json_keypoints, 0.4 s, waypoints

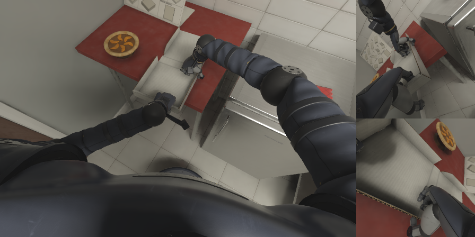R 618 26 866, 1 -34 -94, 39 87 -31, 27, tips 16 17 106, 17 75 104, 6 44 74, -10 40 66, -21 39 60. L 409 116 878, 9 16 -98, -98 20 -5, 38, tips 15 -17 125, 23 -70 125, 6 -70 123, -10 -41 67, -21 -39 59. Base. Head 11 66. Camera 100 9 1499, 41 8 -91, 18 -98 0
{"right": {"points": [617.0, 67.5, 978.4, 608.9, 6.0, 873.0, 626.9, 46.6, 858.3], "thumb": [15.8, 17.4, 106.4], "index": [16.8, 74.6, 104.0], "middle": [6.1, 43.8, 74.1], "ring": [-9.6, 40.1, 65.9], "little": [-21.5, 39.2, 59.8]}, "left": {"points": [398.6, 96.9, 995.6, 380.5, 122.2, 876.1, 437.4, 110.4, 879.1], "thumb": [14.8, -16.9, 124.7], "index": [22.8, -70.0, 124.8], "middle": [5.9, -70.4, 123.5], "ring": [-9.6, -40.9, 67.0], "little": [-21.5, -39.3, 59.3]}, "base": [0.0, 0.0, 0.000], "head": [0.185, 1.150]}

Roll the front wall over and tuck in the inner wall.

{"right": {"points": [618.0, 59.1, 970.4, 604.9, -12.7, 871.2, 626.6, 33.9, 850.2], "thumb": [16.0, 17.0, 106.1], "index": [11.8, 90.6, 111.9], "middle": [6.1, 43.9, 73.2], "ring": [-9.7, 40.3, 65.5], "little": [-20.6, 39.3, 58.3]}, "left": {"points": [405.0, 96.5, 1015.9, 388.0, 120.5, 897.6, 429.9, 112.2, 897.6], "thumb": [15.3, -16.6, 124.5], "index": [23.5, -71.8, 125.1], "middle": [6.2, -61.7, 122.0], "ring": [-10.5, -38.9, 66.4], "little": [-21.4, -39.3, 59.6]}, "head": [0.195, 1.144]}
